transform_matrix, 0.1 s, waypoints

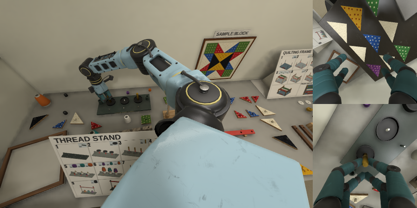R 573 -359 69, 0 0 -100, -96 28 0, 7, tips 19 -10 130, 19 13 130, -19 5 130, -19 -5 130. L 434 316 313, 0 0 -100, 13 99 0, 80, tips 18 48 131, 19 -48 131, -19 -49 131, -19 48 131. Base. Head -64 52. Camera 88 -67 631, 27 -55 -79, -90 -44 0
right matrix: -0.284 -0.959 -0.002 0.573 -0.959 0.284 -0.001 -0.359 0.002 0.002 -1.000 0.069; gripper: 0.007; thumb: 0.019 -0.010 0.130; index: 0.019 0.013 0.130; middle: -0.019 0.005 0.130; ring: -0.019 -0.005 0.130
left matrix: -0.992 0.126 0.001 0.434 0.126 0.992 -0.002 0.316 -0.002 -0.002 -1.000 0.313; gripper: 0.080; thumb: 0.018 0.048 0.131; index: 0.019 -0.048 0.131; middle: -0.019 -0.049 0.131; ring: -0.019 0.048 0.131
base: 0.000 0.000 0.000
head: -1.111 0.910

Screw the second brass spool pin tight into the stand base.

right matrix: -0.610 -0.792 -0.004 0.578 -0.792 0.610 0.001 -0.360 0.002 0.004 -1.000 0.069; gripper: 0.000; thumb: 0.018 0.014 0.116; index: 0.019 -0.024 0.105; middle: -0.019 -0.028 0.104; ring: -0.019 0.028 0.104
left matrix: -0.993 0.119 0.004 0.434 0.119 0.993 0.000 0.316 -0.004 0.001 -1.000 0.313; middle: -0.019 -0.048 0.131
head: -1.107 0.911
